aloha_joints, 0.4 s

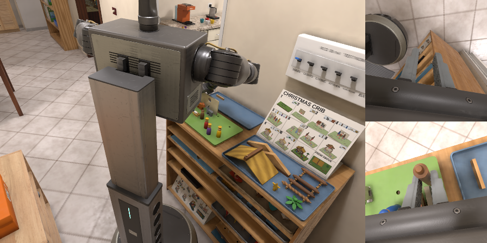R joints 68 9 -98 57 -30 -1 73, 668 15 111, 32 55 -77, 86 -51 0, 16. L joints 78 56 -106 110 -67 -15 50, 421 381 134, 0 0 -100, 100 -4 0, 25. Torso joints 934. Base. Camera -609 -432 862, 73 33 -59, 43 -90 4
[1.357, 0.981, -1.849, 1.923, -1.173, -0.267, 0.865, 0.22, 1.183, 0.162, -1.707, 0.986, -0.524, -0.021, 1.266, 0.15, 0.934, 0.000, 0.000, 0.000]

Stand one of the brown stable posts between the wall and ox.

[1.358, 0.981, -1.849, 1.923, -1.172, -0.268, 0.865, 0.22, 1.173, 0.164, -1.709, 0.978, -0.516, -0.017, 1.256, 0.00, 0.934, 0.000, 0.000, 0.000]
